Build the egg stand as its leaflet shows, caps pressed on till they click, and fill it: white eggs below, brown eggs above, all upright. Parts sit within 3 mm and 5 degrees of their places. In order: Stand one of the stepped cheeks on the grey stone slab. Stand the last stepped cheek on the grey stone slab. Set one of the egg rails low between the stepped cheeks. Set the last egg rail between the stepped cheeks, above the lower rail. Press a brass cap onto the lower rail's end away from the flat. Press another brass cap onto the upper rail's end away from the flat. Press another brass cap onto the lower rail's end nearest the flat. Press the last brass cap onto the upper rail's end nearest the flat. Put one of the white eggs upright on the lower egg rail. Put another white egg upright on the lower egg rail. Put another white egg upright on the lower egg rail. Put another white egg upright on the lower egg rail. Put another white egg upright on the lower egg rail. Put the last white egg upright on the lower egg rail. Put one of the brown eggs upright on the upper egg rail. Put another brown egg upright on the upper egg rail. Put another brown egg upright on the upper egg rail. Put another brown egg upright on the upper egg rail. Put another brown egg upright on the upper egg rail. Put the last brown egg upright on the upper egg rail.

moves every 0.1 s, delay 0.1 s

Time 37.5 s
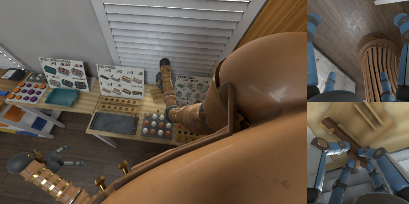C559 R526729426500600499473501596055t500462679i514500680m501537679r484500680e534663323 L361714258500600500494500600195t500610679i610500679m500390679r390500679e444674203

R501485499t500526487i466501472m500464480r538500472
R501484499
R501484499m499466481
R501488499t500519491i474500481m499472486r529500480
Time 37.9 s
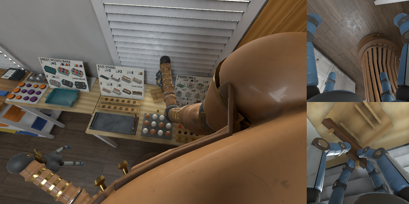C559 R527723426500600500473500596050t500464678i512500678m501534678r487500678e534663323 L361714258500600500494500600195t500610679i610500679m500390679r390500679e444674203

R500494499t500518492i475500482m498474487r528500481
Rt500517493i476500484m498475489r526500483
Rt500519491i473500480m498472486r530500480
Rt500522489i470500477m498469483r533500476
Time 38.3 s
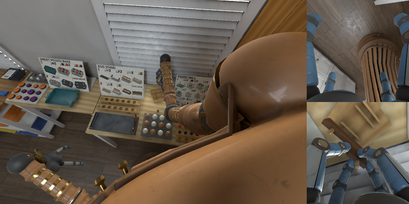C559 R527720426500600500473501596051t500464678i512500678m501534678r487500678e534663323 L361714258500600500494500600195t500610679i610500679m500390679r390500679e444674203

Rt500525488i467500474m499465481r536500473
hold
hold
Rm498465481
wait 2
R499487497
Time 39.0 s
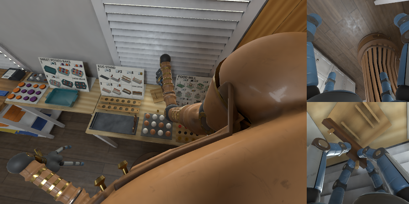C559 R527720426500600499473501596050t500465678i512500678m501534678r487500678e534663323 L361714258500600500494500600195t500610679i610500679m500390679r390500679e444674203

R496475494501500500500
R489467483504500501500
R481464471506501501500
R472467461508501502500
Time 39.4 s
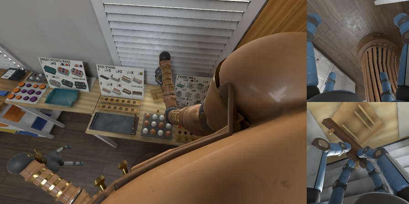C560 R523709421499600504473496596050t500465678i512500678m501534678r487500678e534664319 L361714258500600500494500600195t500610679i610500679m500390679r390500679e444674203

R466474455508501503500
R463482453505502503500
R460487453502504503500
R456492454500505503500
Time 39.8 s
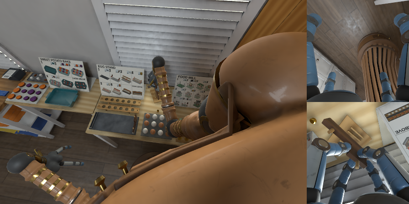C559 R508699403496599515476485596050t500465678i512500678m501534678r487500678e536670303 L361714258500600500494500600195t500610679i610500679m500390679r390500679e444674204

R453495455499505504500
R452497457499505504500
R450499459498505504500
R447500462497505504500
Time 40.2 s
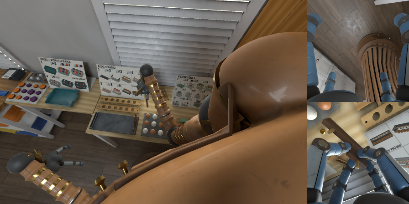C559 R487697384493599516485483597050t500465678i512500678m501534678r487500678e537673292 L361714258500600500494500600195t500610679i610500679m500390679r390500679e444674204

R445501465497506503500
R444503469496506502500
R443503472495505502500
R443504475495505502500
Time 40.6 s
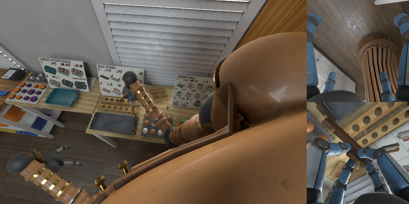C559 R462698370491599512494488599050t500465678i512500678m501534678r487500678e533672291 L361714258500600500494500600195t500610679i610500679m500390679r390500679e444674204

R442505478496505501500
R440506480496505500500
R439506483495505500500
R437507487495506499500
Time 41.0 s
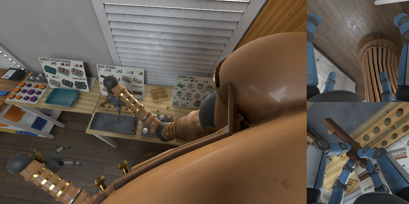C559 R435700360492600506502494600050t500465678i512500678m501534678r487500678e521669297 L361714258500600500494500600195t500610679i610500679m500390679r390500679e444674204

R436509490496506498500t500524487m497466481
R436510492496505498500
R437511495497504499500
R443513498498503499500
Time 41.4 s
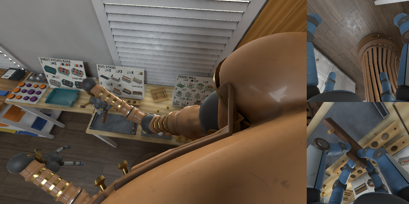C559 R407705356497600500511500599050t500465678i511500678m500535678r487500678e501660306 L361714258500600500494500600195t500610679i610500679m500390679r390500679e445674203

R449515499498503499500
R456515501498502500500
R464515502
R469515501500500501500
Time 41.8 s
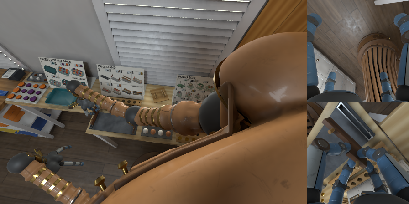C559 R386713356501600497515503599050t500465678i511500678m500535678r487500678e481645312 L361714258500600500494500600195t500610679i610500679m500390679r390500679e445674203

R477517501500500500500
R487518501499500500500
R495514500499500500500
hold
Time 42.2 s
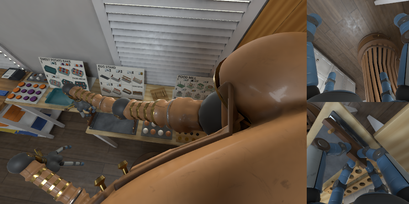C559 R377721357503600495515504599050t500465678i511500678m500535678r487500678e468630316 L361714258500600500494500600195t500610679i610500679m500390679r390500679e445674203

R502499500
Rt499521490i471501479m498469484r532500477
Rt499517493i477501485m498475489r526500483
hold
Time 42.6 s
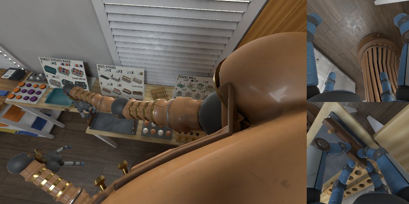C559 R376722357503600495515504599050t500465678i512500678m500535678r487500678e467629316 L361714258500600500494500600195t500610679i610500679m500390679r390500679e445674203

Rt499517492i477501484
R503498500t499517492
hold
hold
hold
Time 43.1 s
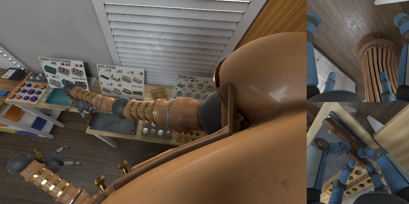C559 R377722357503600495515504599051t500465678i512500678m500535678r487500679e468630316 L361714258501600500494500600195t500610679i610500679m500390679r390500679e445674203

R503497498503499500500
R504497496506498499500
R504498496t499518491i475501483m499473487r528500481
R502499498t499517492i477501484m499475488r527501482
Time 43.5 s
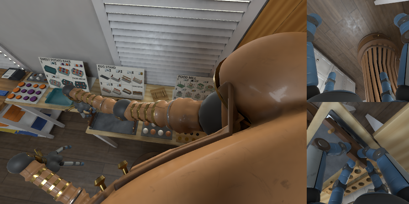C559 R377721356503600500513500599051t500465678i512500678m500535678r487500679e469632314 L361714258501600500494500600195t500610679i610500679m500390679r390500679e445674203

R502503500t499517492
R503506500t499517492 L501499500
hold
hold
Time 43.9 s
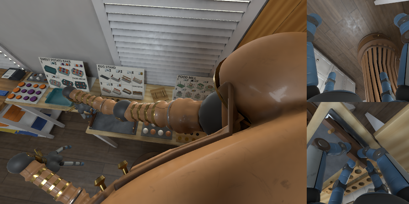C559 R378723356504600501513499599051t500465678i512500678m500535678r487500679e469632314 L361714258500600500494500600195t500610679i610500679m500390679r390500679e445674203

R502499499
hold
hold
hold
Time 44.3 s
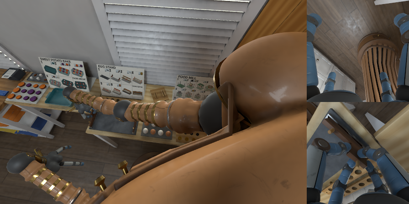C559 R378723356504600501513499599051t500465678i512500678m500535678r487500679e469633314 L361714258500600500494500600195t500610679i610500679m500390679r390500679e445674203

R500498498
R499499496
R500502499499500501500
R501505503497500501500t499518492i475501483m499473487r528500481
R502508504497501501500t499517492i477501484m499474488r527500482
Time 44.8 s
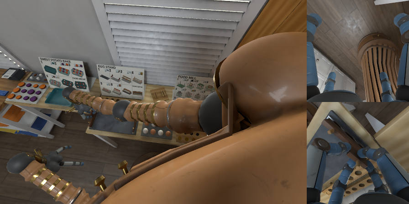C559 R377724356503600500513500599051t500465678i512500678m500535678r487500678e468632314 L361714258500600500494500600195t500610679i610500679m500390679r390500679e445674203

R502508502498501502500t499519490i474501481m499471485r530500479
R502505501t499522489i470501478m499468483r533501476
Rt499524487i467501475m499465480r536501473
Rt499524487
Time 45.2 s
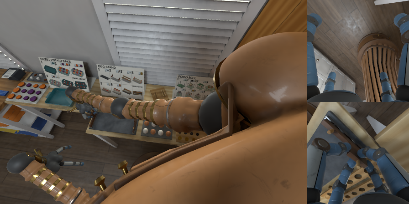C559 R377727356502600496514503599050t500465678i512500678m500535678r487500678e467628316 L361714258500600500494500600195t500610679i610500679m500390679r390500679e445674203

Rt499524487
R501498500t499524488r535500474
R502493501
R501487501500500501500
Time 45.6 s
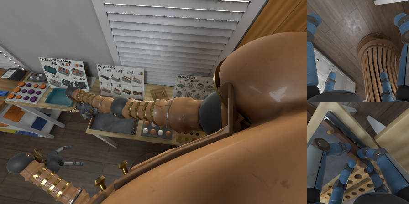C559 R377727356502600496514503599050t500465677i512500678m500535678r487500678e467628316 L361714258500600500494500600195t500610679i610500679m500390679r390500679e445674203

R501485501501500505500
R502486501502500508500
R504492500501500506500
hold
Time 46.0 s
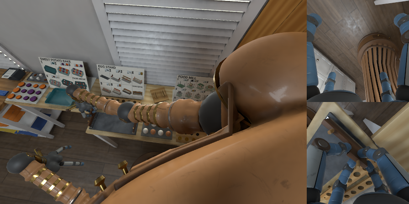C559 R377722357495600498514503599050t500465677i512500678m500535678r487500678e473637314 L361714258501600500494500600195t500610679i610500679m500390679r390500679e445674203

R501499499t499521489i470500478m499467482r533500476
Rt499516493i477500485m499474488r526501483
Rt499516493
R502498500t499516493
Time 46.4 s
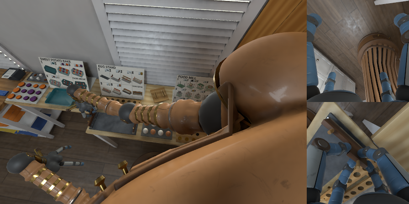C559 R377722357495600497514503599050t500465678i512500678m500535678r487500678e475638313 L361714258501600500494500600195t500610679i610500679m500390679r390500679e445674203

Rt499517492i477501484
R502498500
hold
hold
R501497498503500497500
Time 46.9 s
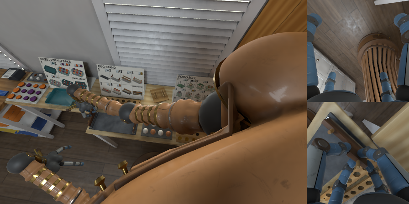C559 R377722357495600497514503599051t500465678i512500678m501535678r487500678e474638313 L361714258500600500494500600195t500610679i610500679m500390679r390500679e445674203

R501495496505501495500
R501496496504501497500t499518491i475501483m499472486r528501481
Rt499517492i477501484m499474487r526501482
R503504500t499517492
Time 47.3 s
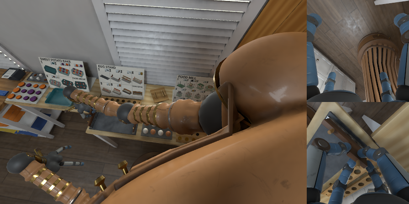C559 R377721356499600502514498599051t500465678i512500678m501535678r487500678e473637312 L361714258500600500494500600195t500610679i610500679m500390679r390500679e445674203

R502507500t499517492
hold
R501500499t499516493r526500483
Rt499516493
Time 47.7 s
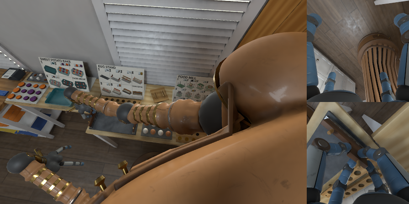C559 R377723356499600502514498599050t500465678i512500678m501535678r487500678e472637312 L361714258500600500494500600195t500610679i610500679m500390679r390500679e445674203

hold
R502499499
R504496498501500500500
R505492498502500500500
R504493498
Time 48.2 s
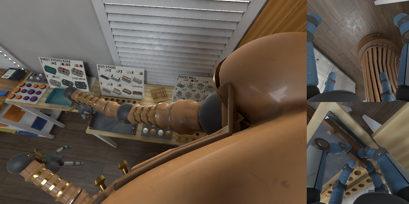C559 R377722356499600502514498599051t500465678i512500678m501535678r487500678e473637312 L361714258501600500494500600195t500610679i610500679m500390679r390500679e445674203

R502497499t499517492i477501485
R502504500t499517492
R501507500t499517492
Rt499517492
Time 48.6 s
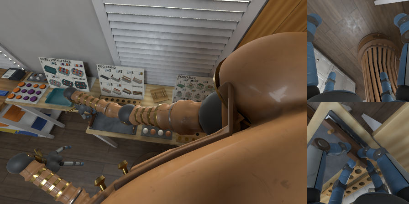C559 R378722356499600504514496599051t500465678i512500678m501535678r487500678e474639311 L361714258500600500494500600195t500610679i610500679m500390679r390500679e445674203

R501500499t499518492i475501483m499472486r528501481
Rt499517493i477501485m499473487r526501483
Rt499517492
R502498500t499517492
Rt499517492
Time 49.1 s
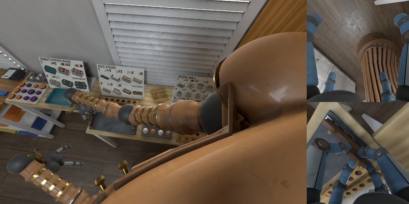C559 R378723355499600504514496599051t500465678i512500678m501535678r487500678e474638311 L361714258500600500494500600195t500610679i610500679m500390679r390500679e445674203

R501499499t499517492
R500499497t499517492
R499500498499500500500t499517492
R500503502497500501500t499517492m498473487
R500506503495500501500t499517492
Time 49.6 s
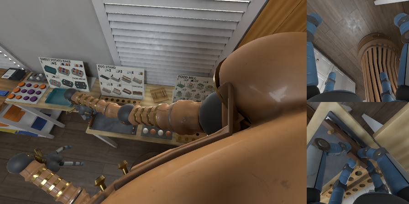C559 R377724355500600503514497599051t500465678i512500678m501535678r487500678e473638311 L361714258500600500494500600195t500610679i610500679m500390679r390500679e445674203

R501509503496500501500t499517492
R501506502497500501500t499518491i475501483m498471485r528500481
R502502500t499517492i477501485m498473487r526500483
Rt499519491i474501482m499470484r529501480
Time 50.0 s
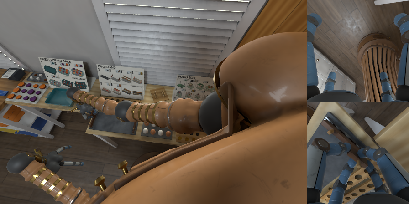C559 R377727356499600497514503599051t500465678i512500678m501535678r487500678e470634314 L361714258500600500494500600195t500610679i610500679m500390679r390500679e445674203

Rt499522489i471501479m499466482r532501477
Rt499524487i467501475m499463479r535501473
R501496499t499524487
R501489500t499524488r535500474
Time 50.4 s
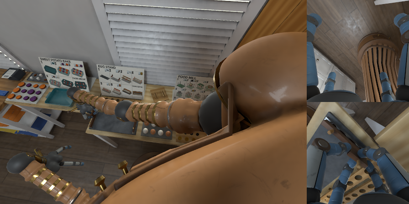C559 R377727356499600497514503599050t500465678i512500678m501535678r487500678e470634314 L361714258500600500494500600195t500610679i610500679m500390679r390500679e445674203

R501485500501500503500t499523488m498463479
R501486500501500506500t499523488
R503490499501500505500t499523488r534500475
Rt499521489i470501478m498466481r532500477
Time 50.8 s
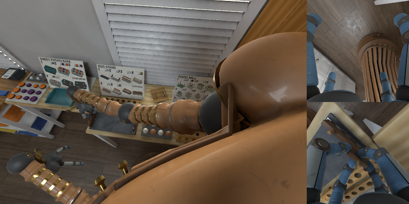C559 R377723356495600498514503599050t500465678i512500678m501535678r487500678e475639312 L361714258501600500494500600195t500610679i610500679m500390679r390500679e445674203

R502498500500500501500t499519491i474501481m498469484r529500480
Rt499516493i477501485m498473487r525500484
Rt499516493
R501499499501500499500t499516493
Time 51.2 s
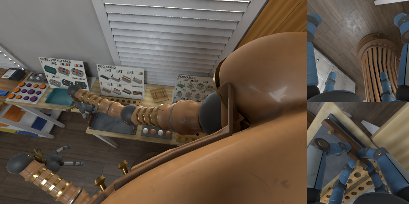C559 R377721356492600499514503599050t500465678i512500678m501535678r487500678e476641312 L361714258501600500494500600195t500610679i610500679m500390679r390500679e445674203

R501498498504500496500t499517492r526501483
R501497498505500496500t499517492
Rt499518491i476501483m499471485r528501481
R502501499t499517492i477501485m499473486r526501483
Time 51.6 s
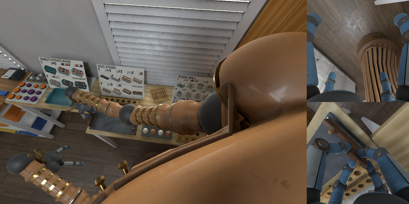C559 R377721356497600503514497599051t500465678i512500678m500535678r487500678e475639311 L361714258500600500494500600195t500610679i610500679m500390679r390500679e445674203

R502505500t499517492
R502506500t499517492
Rt499516492
Rt499517492i476501484m499470485r528500482
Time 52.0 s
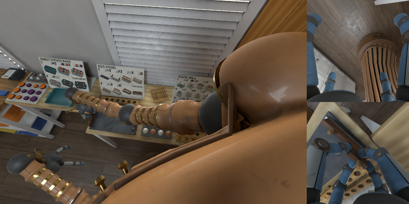C559 R377723356497600503514497599050t500466677i512501678m501536678r487501678e474639311 L361714258500600500494500600195t500610679i610500679m500390679r390500679e445674203

Rt499519491i472500481m499467482r531500479
Rt499522489i469500477m499463479r534500475
R503497498501500499500t499523489i468500476m499462478r535500474
R504493498502500498500t499523489
R504492498t499520490i471500479m499465481r532500477
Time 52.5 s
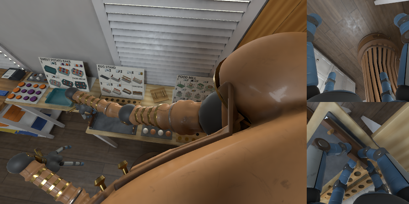C559 R377723356497600503514498599050t500466677i512501678m501536678r487501678e474639311 L361714258500600500494500600195t500610679i610500679m500390679r390500679e445674203

R503495499t499516493i478501485m498472486r525500483
R502500500501500500500t499516493
R501505500t499516493
R501506500t499516492
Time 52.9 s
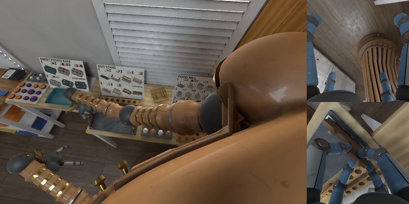C559 R378721355499600505514495599051t500465678i512500678m501535678r487500678e475640311 L361714258500600500494500600195t500610679i610500679m500390679r390500679e445674203

Rt499516492
Rt499516492
Rt499516492
Rt499516493
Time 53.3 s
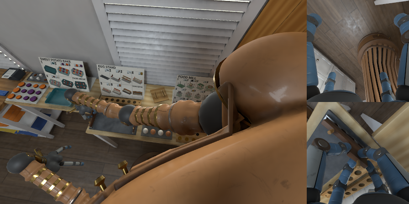C559 R378723356499600505514495599051t500465678i512500678m501535678r487500678e474639311 L361714258500600500494500600195t500610679i610500679m500390679r390500679e445674203

Rt499516493
R501499499t499516493
Rt499516493
R501499499t499516492
Rt499516492
Rt499516492
R501499500t499516493
Rt499516493
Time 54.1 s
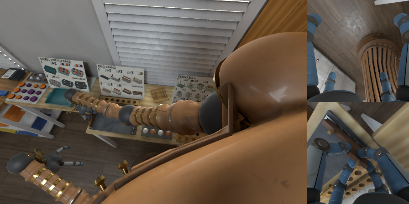C559 R378723355499600505514495599051t500465678i512500678m501535678r487500678e474639311 L361714258500600500494500600195t500610679i610500679m500390679r390500679e445674203

R502499498t499516493
R502499497t499516493
R502502499498501500500t499516493
R501505503496501500500t499516492
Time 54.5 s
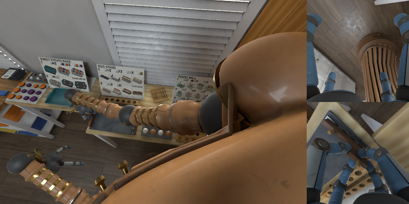C559 R378724355499600505514495599051t500465678i512500678m501535678r487500678e474640310 L361714258500600500494500600195t500610679i610500679m500390679r390500679e445674203

R501508503495501500500t499516492
R502508501496501500500t499519491i474501482m498469483r529501480
R502505500498500500500t499521490i471501479m498465481r532501477
Rt499523488i468501476m498462478r535500474
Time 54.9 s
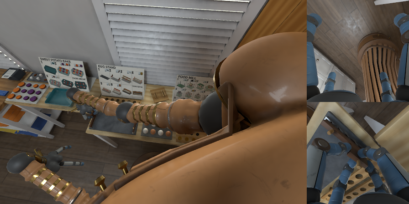C559 R378727356500600499516501599050t500465678i513500678m501535678r487500678e471635313 L361714258500600500494500600195t500610679i610500679m500390679r390500679e445674203

Rt499523488
Rt499523488
Rt499518492i475501483m499471485r527500482
Rt500506498i491500495m499489496r510500495
R503499500t500499500i501500500m500501500r499500500
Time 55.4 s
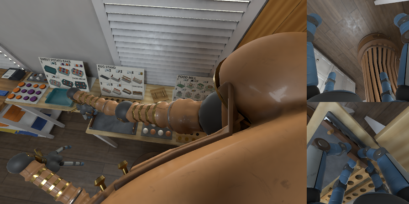C559 R377727356500600498515502599050t500465678i512500678m501535678r487500678e471635313 L361714258500600500494500600195t500610679i610500679m500390679r390500679e445674203

Rt500499500i501500500r499500500
Rt500499500i501500500m500501500r499500500
Rt500498499i502500499m500502499r498500499
Rt500494500i507500499m500505500r493500499
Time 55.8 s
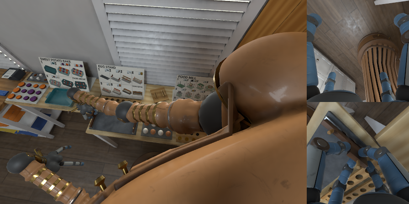C559 R378727356499600498515502599055t500463678i515500679m501538678r485500679e471635313 L361714258500600500494500600195t500610679i610500679m500390679r390500679e445674203

Rt500487500i520500499m499512500r479500499
R501498499t500496501i516500501m499502501r484500501
R501489500t500496501i519500502m499504501r481500501
R501478501t500493501i517500502m500507501r484500501
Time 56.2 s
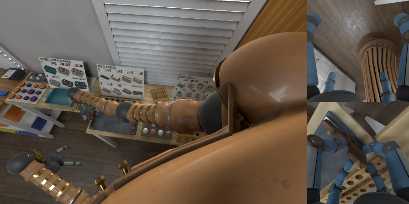C559 R378727356500600498515502599071t500454678i531500678m500545679r469500678e471635313 L361714258500600500494500600195t500610679i610500679m500390679r390500679e445674203

R507470504t500487500i519500500m500514500r482500500
R516468506500498500500t500487500i516500500m500514500r484500500
R523475508500489500500t500493500m500508500
R527486509500478499500t500499500m500502500
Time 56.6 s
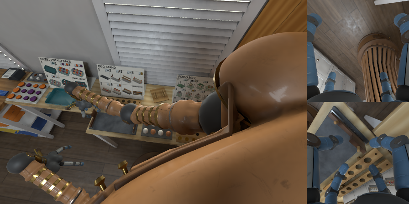C559 R382714358498600499512501599097t500441679i552500679m500558679r449500679e476640313 L361714258501600500494500600195t500610679i610500679m500390679r390500679e445674203

R526495509500471499500t500503500m500498500
R521499508500468499500t500504500m500496500
R519500507500468499500t500504500
R519500506500468499500
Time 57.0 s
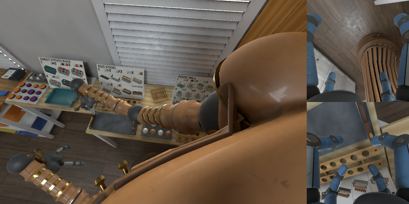C559 R391712362499600499468501595093t500443679i554500679m500556679r445500679e484646315 L361714258501600500494500600195t500610679i610500679m500390679r390500679e445674203

R519501506500468500500
R518501507500468500500
R518502507499467499500
R518502507500467500500
